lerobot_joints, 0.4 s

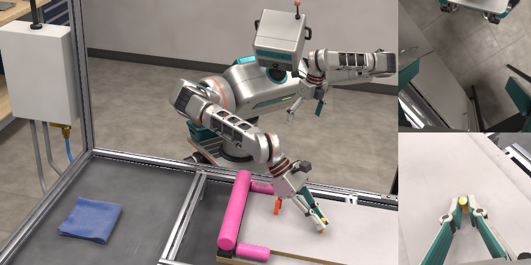R joints -13 137 45 67 -56 47 -33, 920 -391 951, 67 32 -67, 43 -90 0, 13. L joints 155 9 -78 103 -94 120 -121, 437 -16 947, -12 0 -99, 0 100 0, 144. Torso joints 66. Camera 1588 -1242 1831, -72 47 -51, 52 85 4
{"right_j1.pos": -13.5, "right_j2.pos": 137.5, "right_j3.pos": 44.7, "right_j4.pos": 66.8, "right_j5.pos": -55.8, "right_j6.pos": 47.3, "right_j7.pos": -32.5, "right_grip.pos": 9, "left_j1.pos": 154.9, "left_j2.pos": 8.8, "left_j3.pos": -77.7, "left_j4.pos": 102.8, "left_j5.pos": -94.1, "left_j6.pos": 120.5, "left_j7.pos": -120.8, "left_grip.pos": 100, "t1.pos": 66.0}

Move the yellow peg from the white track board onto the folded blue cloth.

{"right_j1.pos": -12.4, "right_j2.pos": 138.3, "right_j3.pos": 44.9, "right_j4.pos": 65.2, "right_j5.pos": -55.6, "right_j6.pos": 49.7, "right_j7.pos": -33.5, "right_grip.pos": 0, "left_j1.pos": 154.9, "left_j2.pos": 8.8, "left_j3.pos": -77.7, "left_j4.pos": 102.8, "left_j5.pos": -94.1, "left_j6.pos": 120.5, "left_j7.pos": -120.8, "left_grip.pos": 100, "t1.pos": 66.1}
